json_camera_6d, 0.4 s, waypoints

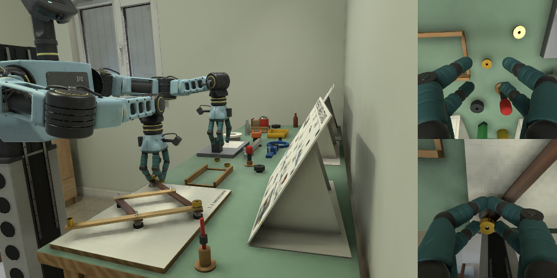R -162 114 937, 5 98 20, -34 20 -92, 0, tips 19 -5 130, 19 6 130, -19 16 130, -19 -17 131. L 43 5 1142, 5 98 20, 42 -20 89, 36, tips 19 26 131, 19 -26 131, -19 -26 131, -19 26 131. Base. Camera 326, -5 -98 -20
{"right": {"position": [-0.162, 0.114, 0.937], "rotation": [0.940, 0.021, -0.340, -0.337, 0.202, -0.920], "gripper": 0.000, "thumb": [0.019, -0.005, 0.130], "index": [0.019, 0.006, 0.130], "middle": [-0.019, 0.016, 0.130], "ring": [-0.019, -0.017, 0.131]}, "left": {"position": [0.043, 0.005, 1.142], "rotation": [-0.909, -0.040, 0.416, 0.415, -0.200, 0.887], "gripper": 0.036, "thumb": [0.019, 0.026, 0.131], "index": [0.019, -0.026, 0.131], "middle": [-0.019, -0.026, 0.131], "ring": [-0.019, 0.026, 0.131]}, "base": [0.000, 0.000, 0.000]}

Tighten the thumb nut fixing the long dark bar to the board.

{"right": {"position": [-0.165, 0.115, 0.931], "rotation": [0.758, 0.093, -0.646, -0.650, 0.181, -0.738], "gripper": 0.000, "thumb": [0.019, 0.004, 0.125], "index": [0.019, -0.009, 0.123], "middle": [-0.019, 0.002, 0.125], "ring": [-0.019, -0.001, 0.124]}, "left": {"position": [0.044, 0.006, 1.142], "rotation": [-0.907, -0.037, 0.419, 0.417, -0.203, 0.886], "gripper": 0.036, "thumb": [0.019, 0.026, 0.131], "index": [0.019, -0.025, 0.131], "middle": [-0.019, -0.025, 0.131], "ring": [-0.019, 0.027, 0.131]}, "base": [0.000, 0.000, 0.000]}
